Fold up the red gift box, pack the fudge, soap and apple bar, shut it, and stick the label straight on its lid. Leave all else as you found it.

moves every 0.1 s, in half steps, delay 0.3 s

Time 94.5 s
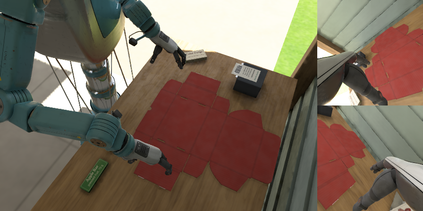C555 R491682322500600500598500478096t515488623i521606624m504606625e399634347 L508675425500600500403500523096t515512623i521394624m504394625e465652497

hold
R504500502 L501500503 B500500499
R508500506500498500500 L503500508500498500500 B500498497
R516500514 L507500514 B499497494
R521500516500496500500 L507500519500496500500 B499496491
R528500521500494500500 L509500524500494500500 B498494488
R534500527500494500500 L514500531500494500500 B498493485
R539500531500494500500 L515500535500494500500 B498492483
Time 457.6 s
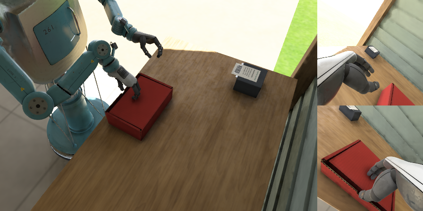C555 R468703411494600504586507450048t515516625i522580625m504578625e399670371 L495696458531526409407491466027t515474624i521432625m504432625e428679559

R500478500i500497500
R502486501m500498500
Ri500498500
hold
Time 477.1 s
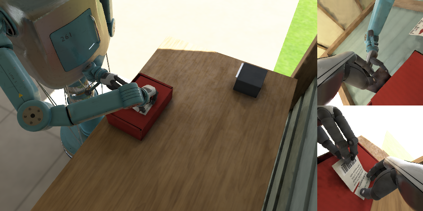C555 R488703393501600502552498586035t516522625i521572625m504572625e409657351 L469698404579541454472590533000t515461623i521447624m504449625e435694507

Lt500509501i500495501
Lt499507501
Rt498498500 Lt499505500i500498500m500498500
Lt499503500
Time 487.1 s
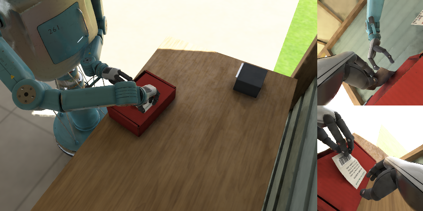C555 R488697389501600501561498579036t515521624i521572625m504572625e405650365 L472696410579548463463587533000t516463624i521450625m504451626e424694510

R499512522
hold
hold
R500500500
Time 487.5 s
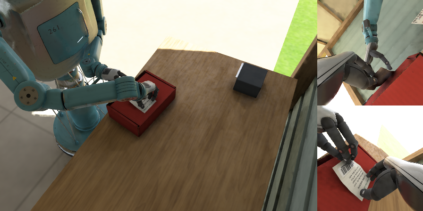C555 R487700396501600501561498579036t515521624i521572625m504572625e404653367 L472697410580548464462587533000t516463624i521450625m504451626e424694509

hold
R500504500
R500508500
R498512499
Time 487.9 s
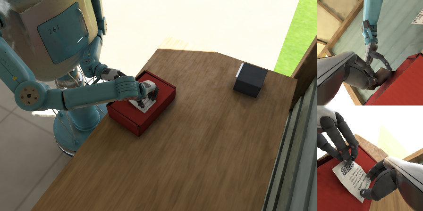C555 R487701397501600501561498579036t515521624i521572625m504572625e404653367 L472697410580548464462587533000t516463624i521450625m504451626e424694509

R498512499
R500512500
R502510501
R500514500
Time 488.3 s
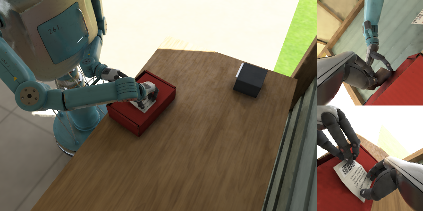C555 R487702396501600501561498579036t515521624i521572625m504572625e404654367 L472697410580548464462587533000t516463624i521450625m504451626e424694509

R500518500t500501500
hold
R498518499t499502500 Lt499495498i500503499
R498518499502500501500t499503500
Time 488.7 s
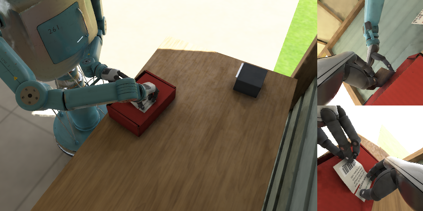C555 R487703397502600501561498579037t516520624i521572625m504572625e404654368 L472697410580548464462587533000t516463624i521450625m504451626e424694509

hold
Lt500497499
Rt499504500 L503496497t500499500i500501500
L506492496t500501500i500499500m500499500
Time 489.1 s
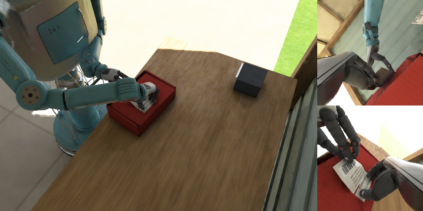C555 R488703397501600501561499579037t516520624i521572625m504572625e405654368 L472697410580548464462587533000t516463624i521450625m504451626e424694509

L506492496t500501500i500498500m500498500
Rt499504500 L504492495t500502500i500497500m500497500
L503494497t500503500i500497500m500497500
Rt499505499 Lt500506500i500492500m500493500
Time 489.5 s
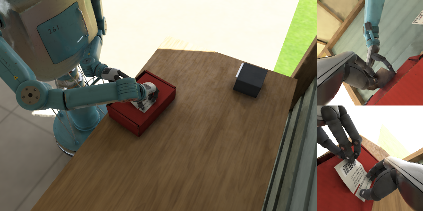C555 R487703397501600501561499579037t516520624i521572625m504572625e405654368 L472696410580548464462587533000t516463624i521450625m504450626e424694509

Lt500513500i500487500m500486500
Lt499519500i500483501m500483500
Rt498505500 Lt499519499m500486500
Rt498506500 Lt499514499i500492500
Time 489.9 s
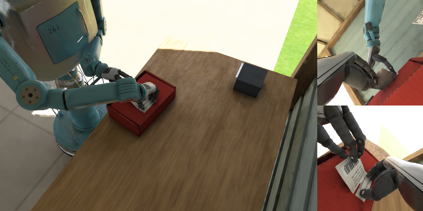C555 R487703397501600501561499579037t516520624i521572625m504572625e405654368 L473695410580548464462587533008t516468624i521445625m504445625e424694508

hold
hold
Lt498500499
Rt498506499 L500500500502498501500t498498500
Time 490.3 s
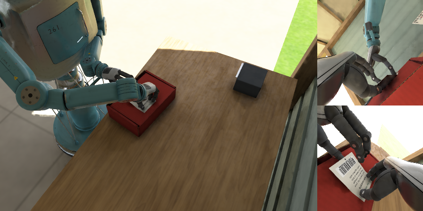C555 R487703396501600501561499579037t515520625i521572625m504573625e404654368 L473695409580548464462587533043t516487624i521429625m504429625e424694508

Lt498497500
Lt498496500
Lt500494501
Lt501493501
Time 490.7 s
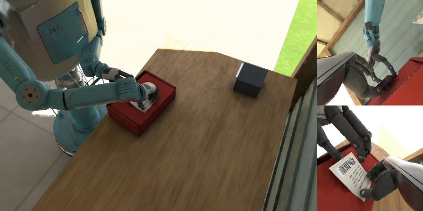C555 R487703396501600501561499579037t515521625i521572625m504573625e405654368 L473695409580548465462587533044t515487623i521429625m504429625e424694508

Rt498507499 Lt501493501
hold
hold
hold
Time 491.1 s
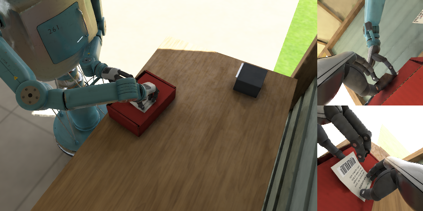C555 R487703396501600501561499579037t515521624i521572625m504573625e404654368 L473695410580549465462586533038t515481624i521429625m504429625e424694508

Rm501499501
L500502500
Rt498507499 L498502504
L496500505
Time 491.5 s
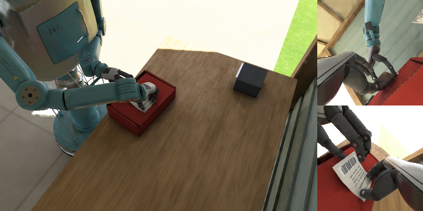C555 R487703396501600501561499579037t515521624i521572625m504573625e404654368 L473695410580549465462586533034t515477624i521429625m504429625e424694508

L496500505
L497502503
hold
Rm499500500
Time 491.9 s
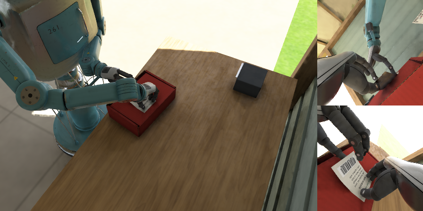C555 R488703397502600501561498579034t515523624i521572625m505572625e404654368 L472695410580549465462586533034t515477624i521429625m504429625e423694509

Rt498504500
hold
Rt499503500
L503500499
Rt500502500
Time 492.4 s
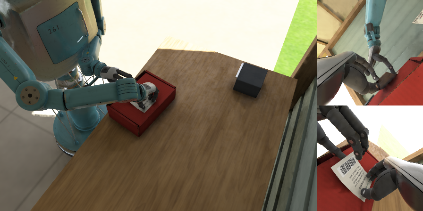C555 R487703397501600501561498579034t514523624i521572625m504572625e404654368 L471695411580549465462586533034t515477624i521429625m504429625e423694509

L503500497
hold
Rt500501500m500501500 L503502499
hold
L500502500
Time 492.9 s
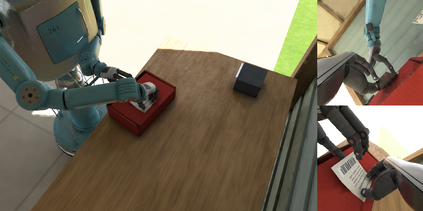C555 R487703397501600501561498579034t514523624i521572625m504572625e404654368 L472695411580549465462586533034t515477624i521429625m504429625e423694509

Rt501500500m501501501 L496500505
L490498508
L486498511
Rt500499501 L485500513501500503500
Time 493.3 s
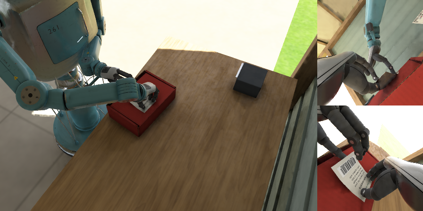C555 R488703397501600501561499579034t514523624i521572625m504572625e405654368 L472695411580549465462586533034t515477624i521429625m504429625e423694509

L485500513
L486500511
L490500507
Rt501498500m499502500
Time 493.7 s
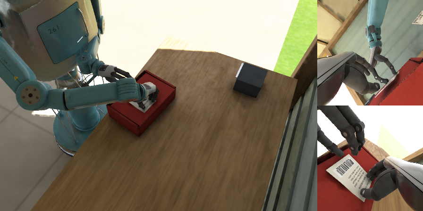C555 R488703397501600501561498579034t515523624i521572625m505572625e405654368 L469694413580549465461586533034t515477624i521429625m504429625e421694511

hold
hold
L523486531508512506500
Rt501498501 L544472562514524513500e542494594
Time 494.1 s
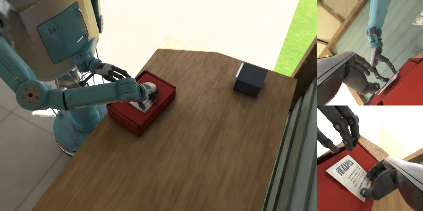C555 R488703397501600501561498579034t515523624i521572625m505572625e405654368 L466694415580550465461586533034t515477624i521429625m504429625e420694513

Rt501497501 L551470576511526514500e562486605
L552476573508522512500e563478597
L554480569504516511500e564470591
Rm500500501 L559484569499512511500
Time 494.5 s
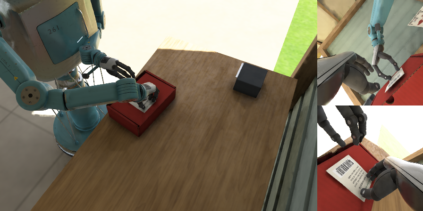C555 R488703397501600501561498579035t515523624i521572625m504573625e405654368 L471692421574555462460582541034t515477624i521429625m504429625e423693523

Rt501497501 L565488565498510510500
L568490562496510509500
Rm501500500 L570490563496510509500
L573490562494508508500e552426573
